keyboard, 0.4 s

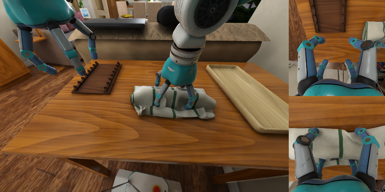R 87 216 225, 1 99 12, 65 9 -76, 111, tips 0 -62 123, 62 0 123, 0 62 123, -62 0 124. L -165 102 218, 0 100 9, 75 -6 65, 79, tips 0 46 123, 46 0 123, 0 -46 123, -46 0 123. Base. Head 10 45. Camera 241, 0 71 71, 100 0 0

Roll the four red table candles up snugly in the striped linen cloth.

R> f9 k5 z16 thumb 0 -9 -1 index 9 0 -1 middle 0 8 -1 ring -9 0 -1
